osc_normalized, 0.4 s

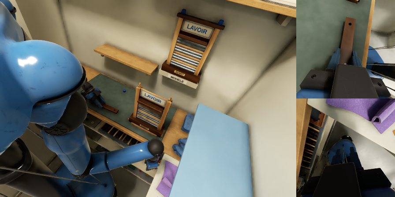R 320 -385 901, 0 0 -100, -58 -82 0, 26. L 392 153 896, 24 -62 -74, -93 -36 0, 33. Base. Camera 39 -481 1696, 59 40 -70, 67 -73 15

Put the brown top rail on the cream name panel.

[0.000, 0.000, 0.000, 0.000, 0.000, 0.000, 0.44, 0.011, -0.415, 0.306, 0.016, -0.012, -0.047, 0.98, 0.000, 0.000, 0.000]
